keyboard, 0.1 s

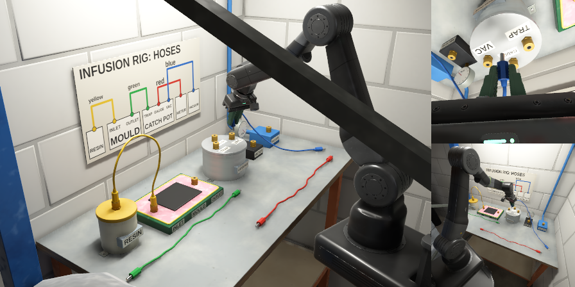R 61 553 1460, -23 91 34, -85 -2 -52, 17. Base. Camera 782, 0 40 92, 100 1 0

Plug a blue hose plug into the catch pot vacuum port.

> d1 f1 w12 i3 q3 j2 x17
